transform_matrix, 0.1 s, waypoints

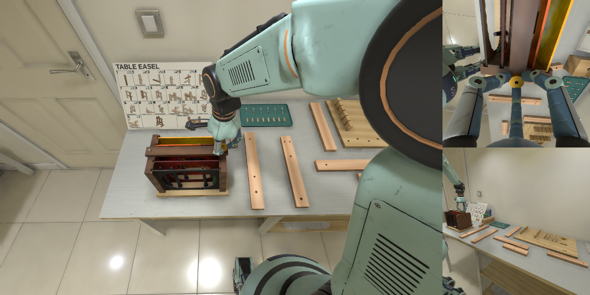R 375 222 234, 0 0 -100, 94 -34 0, 21, tips 0 -19 146, 17 9 146, -16 9 146. Base. Camera 40 213 742, 54 3 -84, 5 -100 0
matrix: 0.338 0.941 0.000 0.375 0.941 -0.338 0.000 0.222 0.000 0.000 -1.000 0.234; gripper: 0.021; thumb: 0.000 -0.019 0.146; index: 0.017 0.009 0.146; middle: -0.016 0.009 0.146
base: 0.000 0.000 0.000

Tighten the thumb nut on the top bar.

matrix: 0.908 0.420 -0.001 0.375 0.420 -0.908 0.001 0.222 0.000 -0.001 -1.000 0.235; gripper: 0.006; thumb: 0.000 -0.012 0.144; index: 0.008 0.005 0.142; middle: -0.008 0.004 0.142
